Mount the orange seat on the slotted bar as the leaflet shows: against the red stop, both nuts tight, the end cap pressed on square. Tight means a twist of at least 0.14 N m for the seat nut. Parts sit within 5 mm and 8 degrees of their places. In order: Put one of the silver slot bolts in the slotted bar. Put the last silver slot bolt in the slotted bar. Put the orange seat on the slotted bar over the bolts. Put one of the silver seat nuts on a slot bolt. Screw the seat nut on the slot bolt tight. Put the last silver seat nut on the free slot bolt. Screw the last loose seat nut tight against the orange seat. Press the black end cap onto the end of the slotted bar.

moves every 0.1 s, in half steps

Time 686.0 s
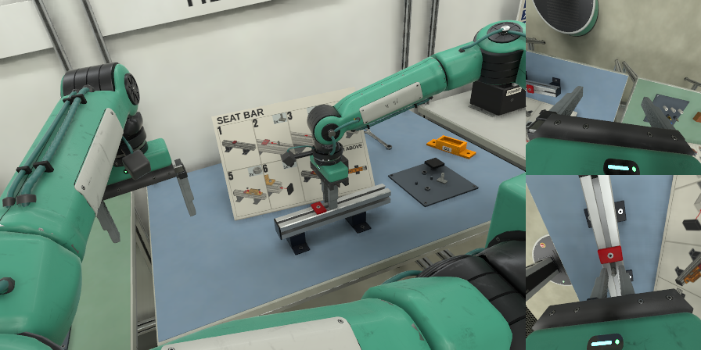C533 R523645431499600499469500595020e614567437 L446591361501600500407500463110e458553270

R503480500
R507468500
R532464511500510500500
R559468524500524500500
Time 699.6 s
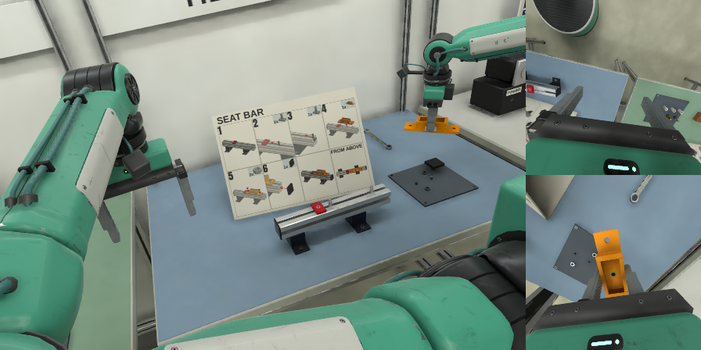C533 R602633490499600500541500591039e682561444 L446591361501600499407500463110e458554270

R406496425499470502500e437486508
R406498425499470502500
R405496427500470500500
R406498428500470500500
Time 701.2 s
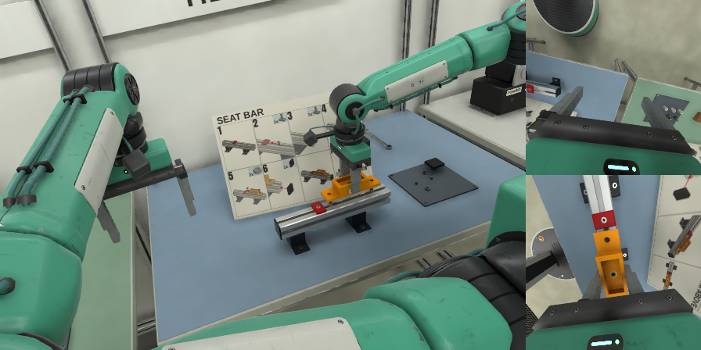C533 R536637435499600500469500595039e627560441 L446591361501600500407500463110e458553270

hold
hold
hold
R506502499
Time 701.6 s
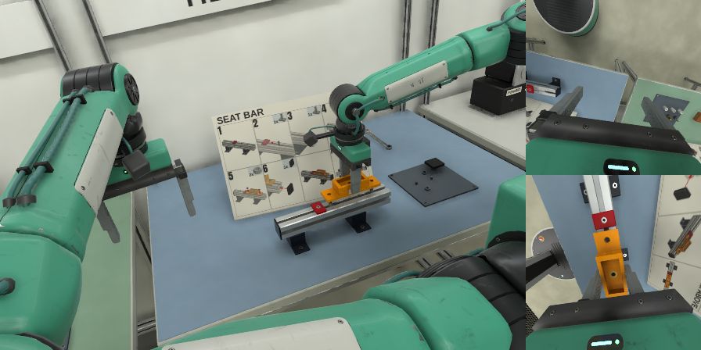C533 R536637435499600500469500595039e627561441 L446591361501600500407500463110e458554270

R506506499
R503508500
R503508500
R503510500
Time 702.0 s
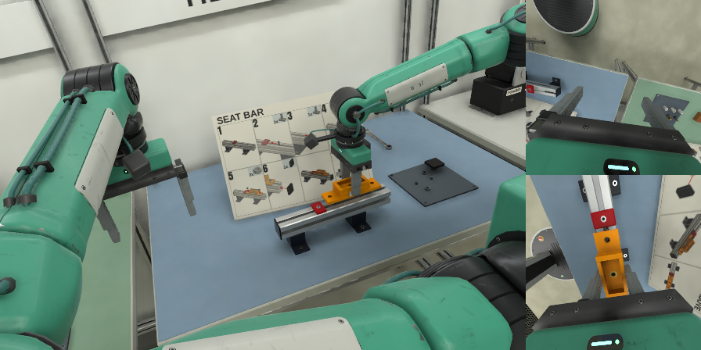C533 R536639435499600500469500595039e627562441 L446591361501600500407500463110e458554270

R503508500e494502498
R503508500
R502508497
R502510497
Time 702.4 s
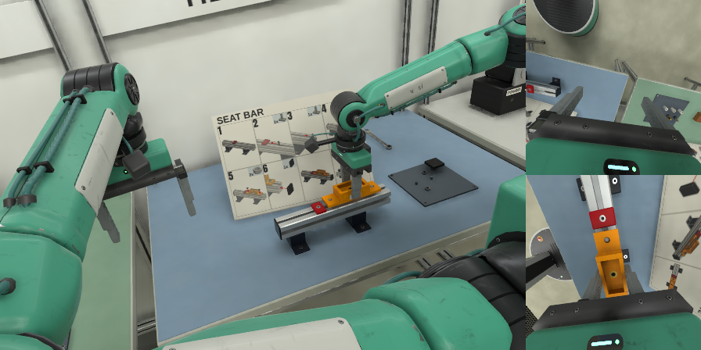C533 R536642435499600500469500595039e627562441 L446591361501600500407500463110e458554270

R503508500
R503508500
R500506497
R495502496
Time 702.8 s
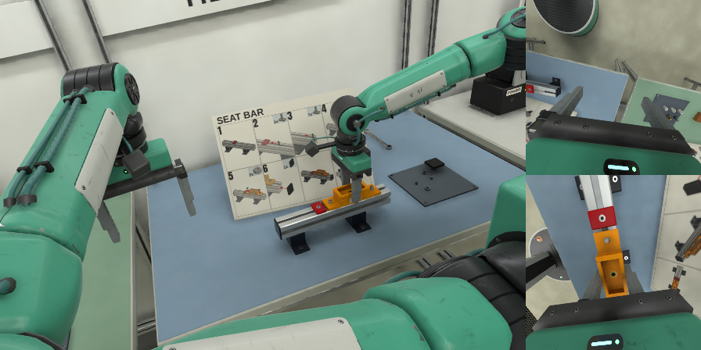C533 R536644435499600500469500595039e626563442 L446591361501600500407500463110e458554270

R494500495
R494498495
hold
hold
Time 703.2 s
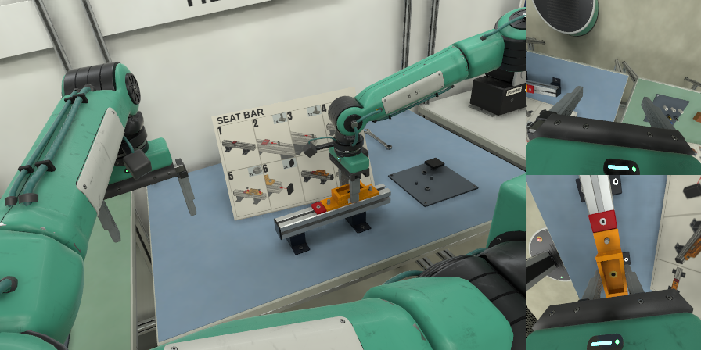C533 R535644435500600500469500595039e625564441 L446591361501600500407500463110e458554270

hold
R501498498500500500500
hold
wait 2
R501498498500500500514
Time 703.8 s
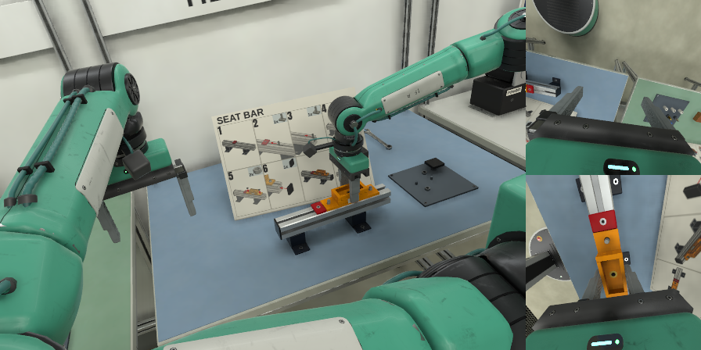C533 R535644435500600500469500595039e625564441 L446591361501600500407500463110e458554270

R501498498500500500511
hold
hold
R503494500
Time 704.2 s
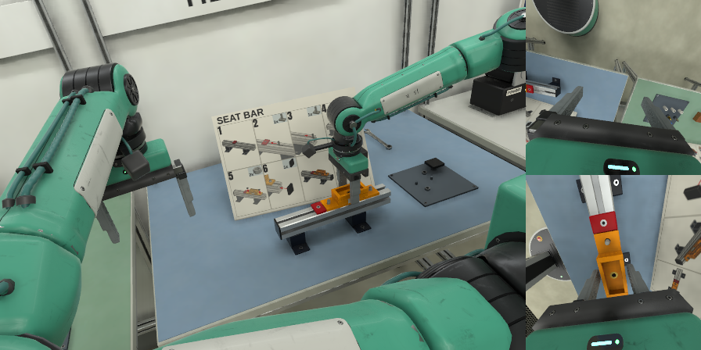C533 R535644435500600500469500595050e625564441 L446591361501600500407500463110e458554270

R500484497500500503500
R501472498500498503500
R513458502500494500500
R533456509500484500500
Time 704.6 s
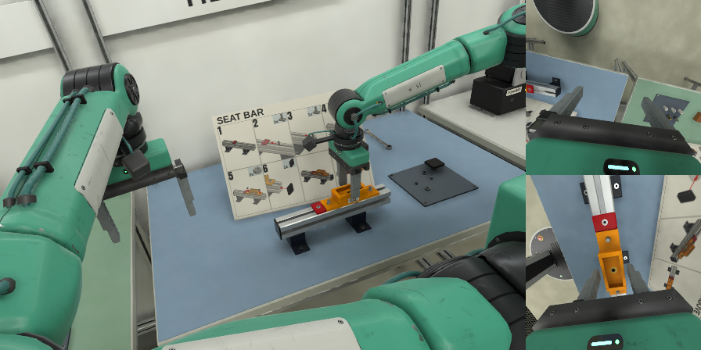C533 R536638435499600500467500594050e627561441 L446591361501600500407500463110e458554270

R567474524500464500500
R597492540500448500500
R609498544500442500500
R609502541498440499472e601510518
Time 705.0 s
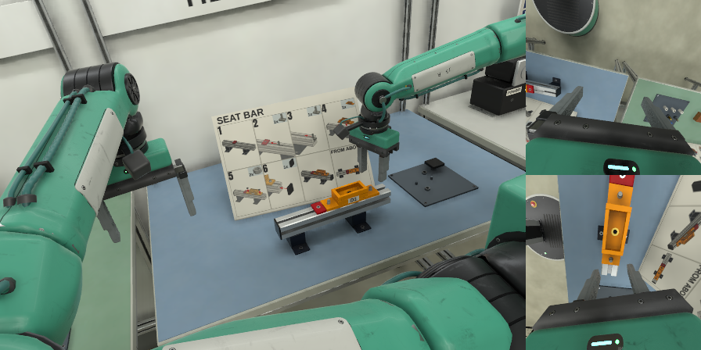C533 R551635442499600500441499581050e646561446 L446591361501600500407501463110e458554270

R605514540500440497500
R597530537501440498500
R593548536500440500500
R591560538500442500500
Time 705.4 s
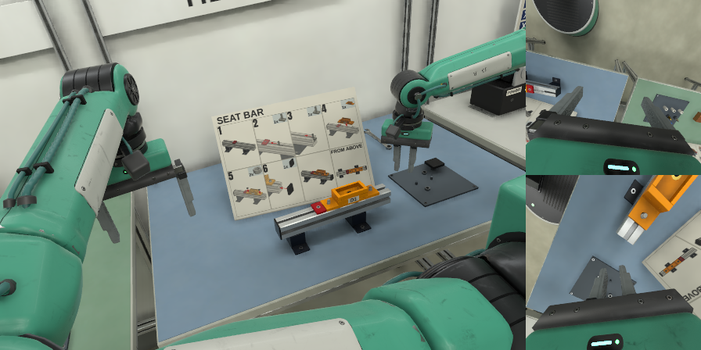C533 R575642451499600500408499540022e667567448 L446591361501600500407501463110e458554270

R587560534501444498500e567534500
R574552528501450498500
R554538518501464498500
R532522511500480500500
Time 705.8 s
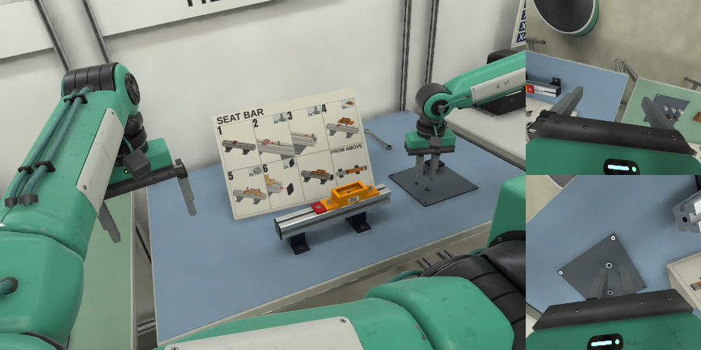C533 R591653458499600500400499505022e681574448 L446591361501600500407500463110e458554270

R516508505500490500500
hold
hold
R503512500
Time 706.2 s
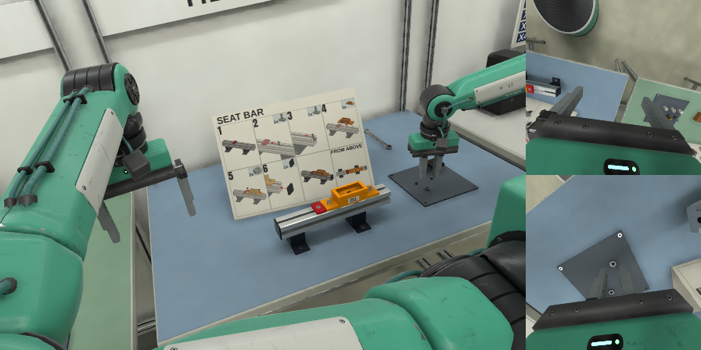C533 R593655459499600500400499500022e683574448 L446591361501600500407500463110e458554270

R503526500500498500500
R503534500
R503536500500498500500
R503530500
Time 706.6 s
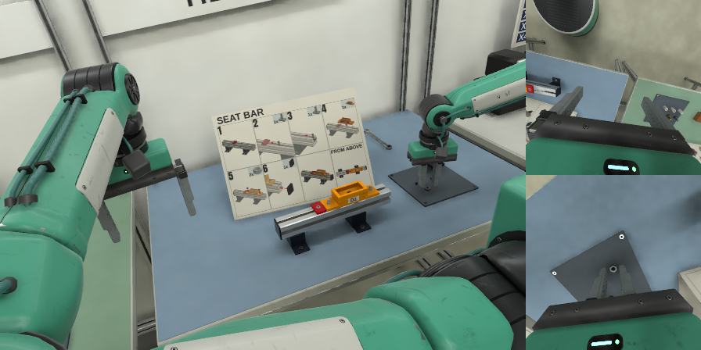C533 R593662459499600500400499499022e682578448 L446591361501600500407500463110e458554270

R501518498
R501508498
hold
hold
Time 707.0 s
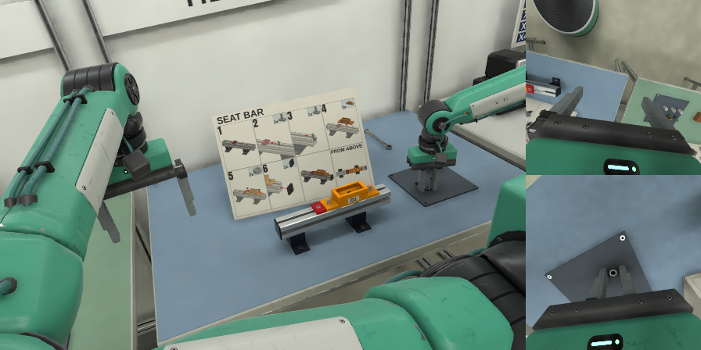C533 R593665459499600500400499499022e681580449 L446591361501600500407500463110e458554270

R501498498500500500478
hold
hold
hold
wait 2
